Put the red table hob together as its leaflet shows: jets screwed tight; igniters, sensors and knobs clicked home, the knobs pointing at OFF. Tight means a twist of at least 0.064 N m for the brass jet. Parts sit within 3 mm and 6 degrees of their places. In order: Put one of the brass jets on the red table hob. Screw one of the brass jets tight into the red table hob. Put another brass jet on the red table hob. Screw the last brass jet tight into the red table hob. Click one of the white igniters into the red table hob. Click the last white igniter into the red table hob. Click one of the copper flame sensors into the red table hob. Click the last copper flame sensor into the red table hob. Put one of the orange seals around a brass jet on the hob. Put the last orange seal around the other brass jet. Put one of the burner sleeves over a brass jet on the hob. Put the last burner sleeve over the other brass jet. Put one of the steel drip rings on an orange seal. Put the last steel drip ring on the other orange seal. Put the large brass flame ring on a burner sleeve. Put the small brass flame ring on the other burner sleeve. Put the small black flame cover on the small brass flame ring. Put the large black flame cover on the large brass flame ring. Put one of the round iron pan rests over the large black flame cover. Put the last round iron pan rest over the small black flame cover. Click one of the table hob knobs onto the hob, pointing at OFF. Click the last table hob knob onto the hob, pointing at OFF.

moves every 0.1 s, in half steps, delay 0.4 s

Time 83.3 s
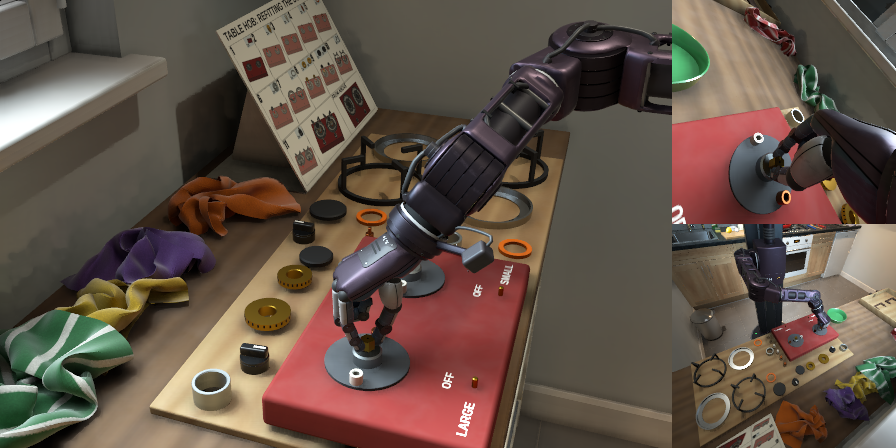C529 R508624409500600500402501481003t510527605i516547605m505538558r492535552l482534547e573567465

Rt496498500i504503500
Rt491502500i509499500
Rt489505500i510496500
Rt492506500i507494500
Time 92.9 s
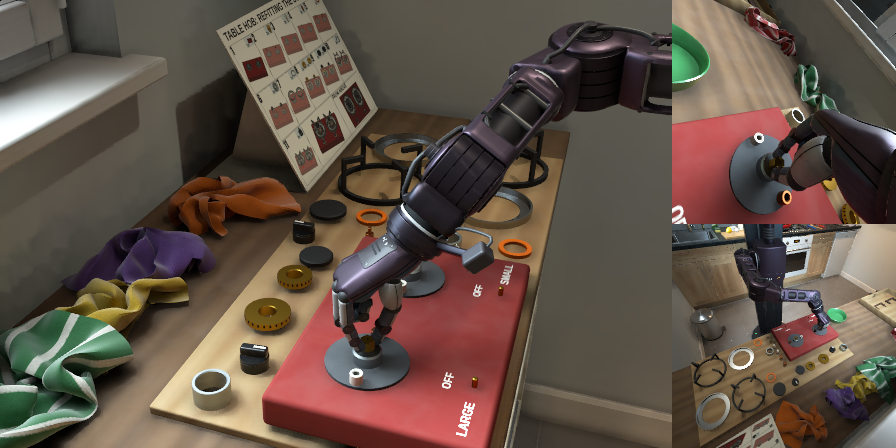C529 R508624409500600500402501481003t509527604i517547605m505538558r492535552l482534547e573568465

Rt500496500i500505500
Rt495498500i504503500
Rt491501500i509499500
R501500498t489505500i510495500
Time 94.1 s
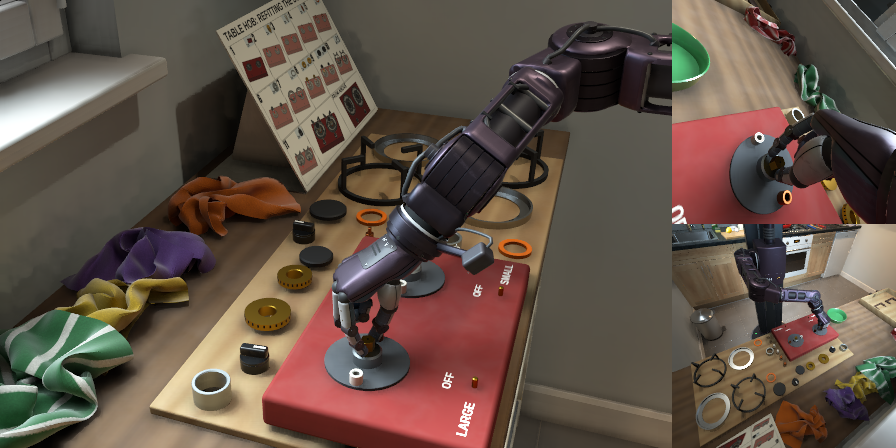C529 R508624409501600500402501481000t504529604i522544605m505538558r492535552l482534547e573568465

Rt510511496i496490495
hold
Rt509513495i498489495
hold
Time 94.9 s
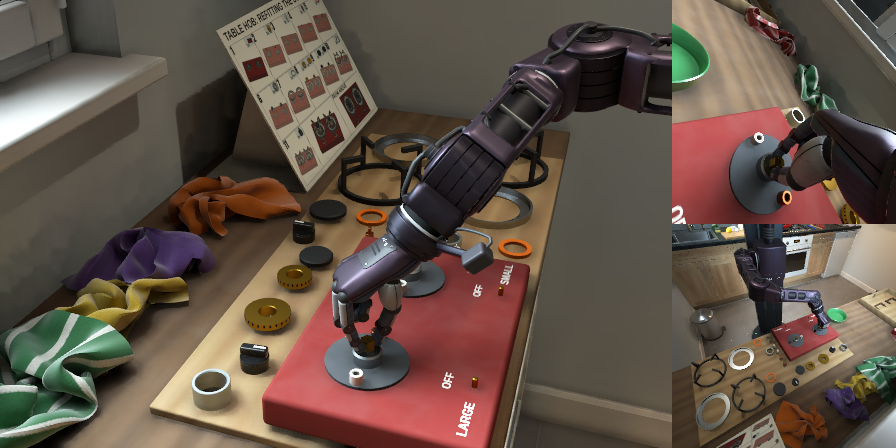C529 R508624409500600500402501481003t509527605i516547606m505538558r492535552l482534547e573568465

Rt498497500i503503500
Rt492500500i507500500
Rt489504500i510497500
Rt490506500i509495500
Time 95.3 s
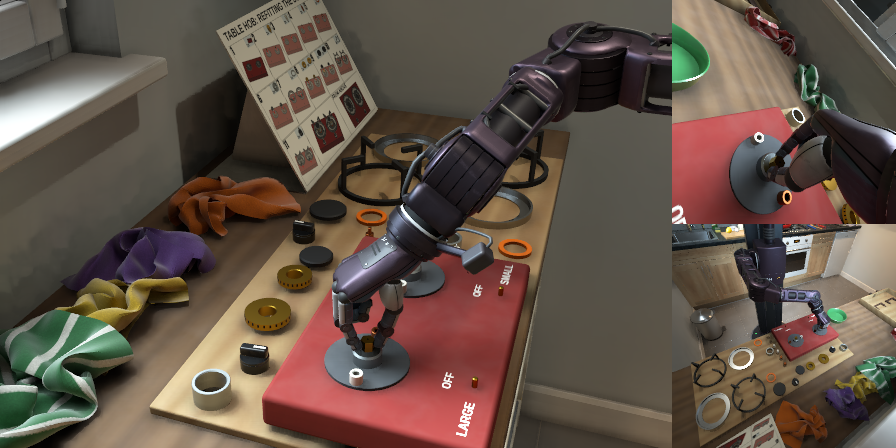C529 R508624409500600500402501481007t513525605i513550606m505538558r492535552l482534547e573568465

Rt497507499i504493499
Rt504510499i497490498
Rt510512498i494487496
Rt512508499
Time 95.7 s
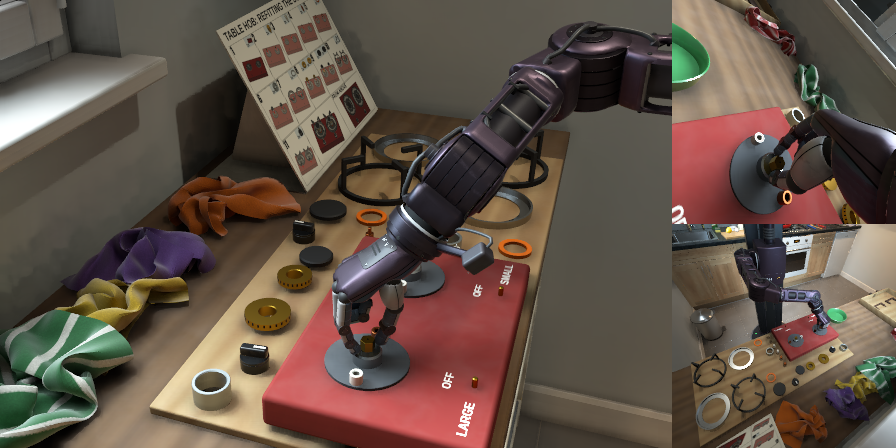C529 R508624409501600500402501481009t507523605i520551606m505538558r492535552l482534547e573568465

Ri496492496
Rt510508498i495492496
Rt510509497
Rt510510496i495491495
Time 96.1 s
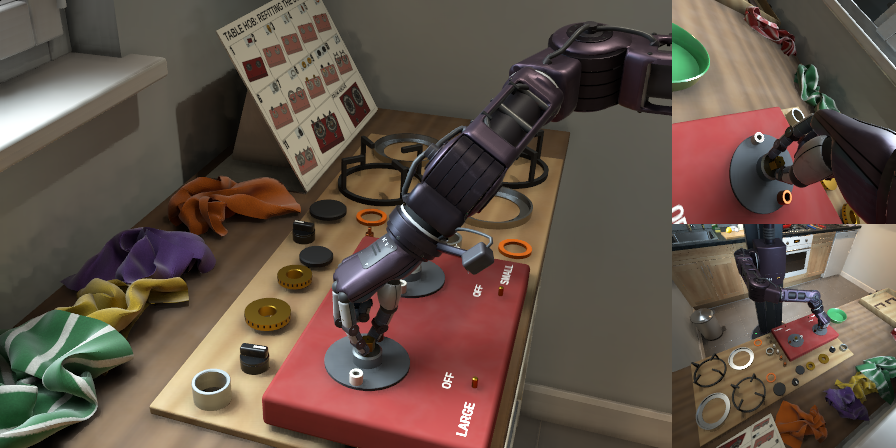C529 R508624409500600500402501481000t504530604i522543605m505538558r492535552l482534547e573568465

Rt510511496
Rt510512496
Rt509513495
Rt508514495
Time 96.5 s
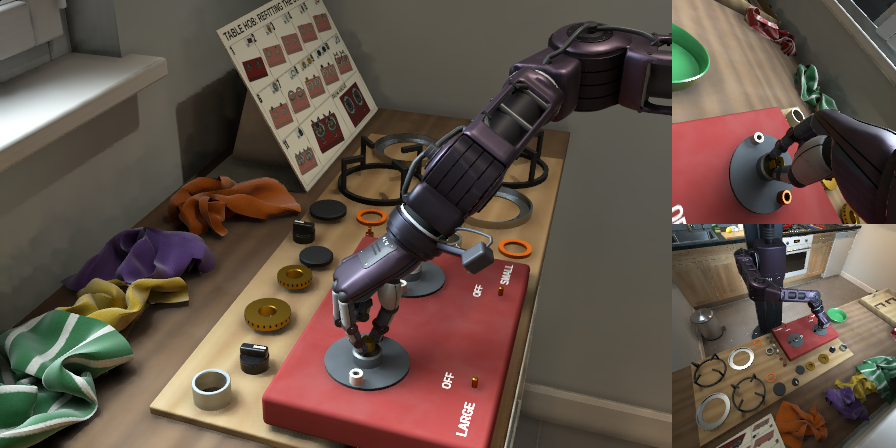C529 R508624409500600500402501481000t506529605i520545605m505538558r492535552l482534547e573568465

Rt504500499i498501500
Rt503497500i497504500
Rt503496500i497505500
Rt500497500i500504500
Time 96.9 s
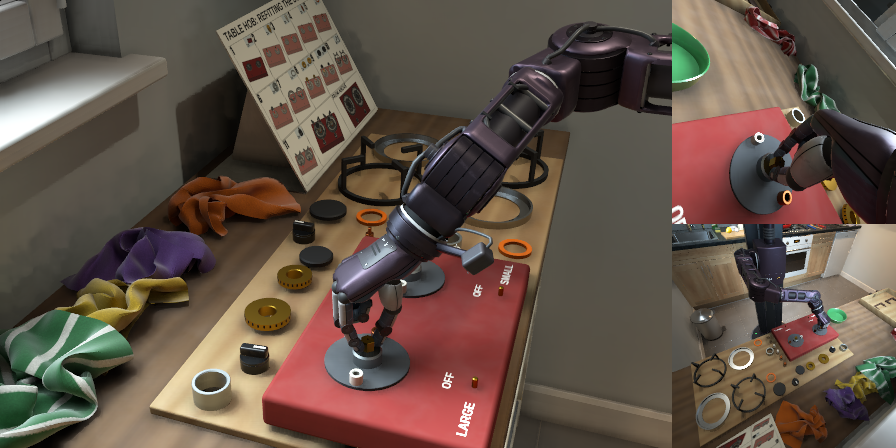C529 R508624409500600500402501481003t510527604i516547605m505538558r492535552l482534547e573568465

Rt495499500i505502500
Rt490502500i509498500
Rt489505500i510495500
Rt493506500i506494500
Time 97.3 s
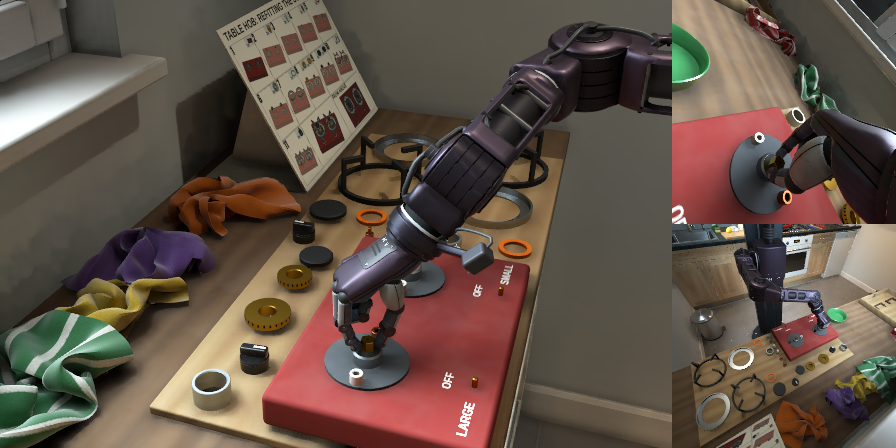C529 R508624409500600500402501481008t513524604i513550605m505538558r492535552l482534547e573568465

Rt501509499i500491498
Rt508512498i495488496
Rt511513497i494487495
Rt511508499i495492497
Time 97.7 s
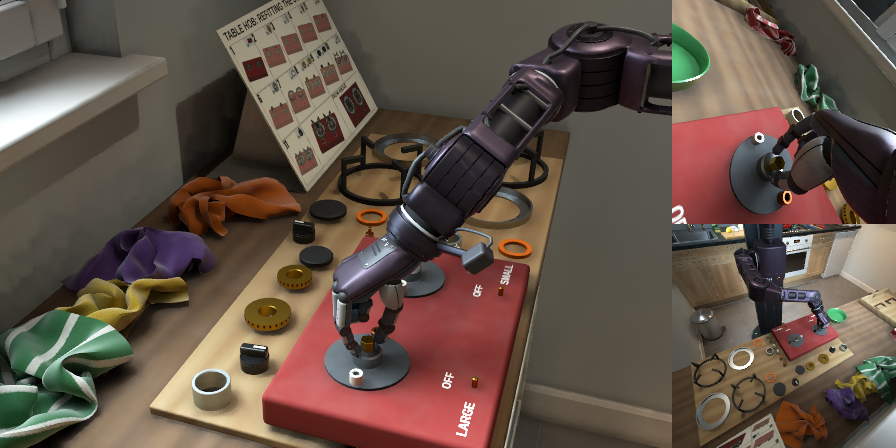C529 R508624409500600500402501481008t505524604i522550605m505538558r492535552l482534547e573568465

hold
Rt511508498i495492496
Rt510510497
Rt511511496
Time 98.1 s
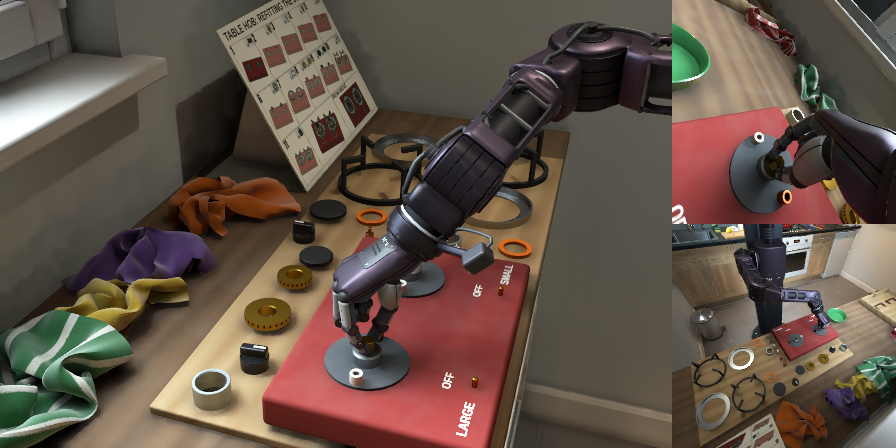C529 R508624409500600500402501481000t504530604i522543604m505538558r492535552l482534547e573568465

Rt510513495i498489495
Ri498489495
Ri498488495
hold
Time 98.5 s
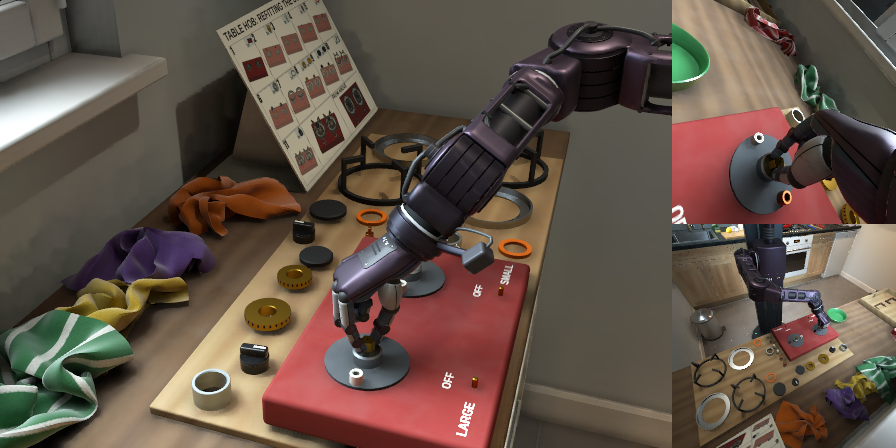C529 R508624409500600500402501481002t507528605i519546605m505538558r492535552l482534547e573568465

Rt503499500i497502500
Rt503496500i498505500
Rt501496500i499505500
Rt497498500i503503500
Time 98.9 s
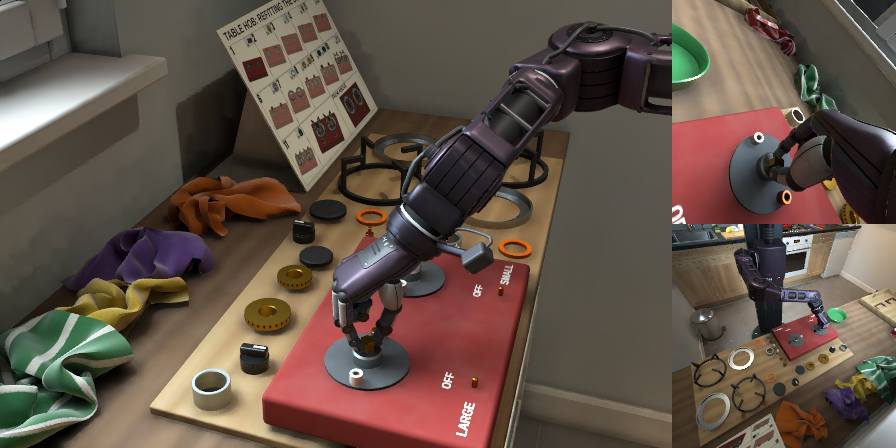C529 R508624409500600500402501481004t511527604i516547605m505538558r492535552l482534547e573568465

Rt492501500i508500500
Rt489504500i510496500
Rt491506500i508494500
Rt498507499i502493499
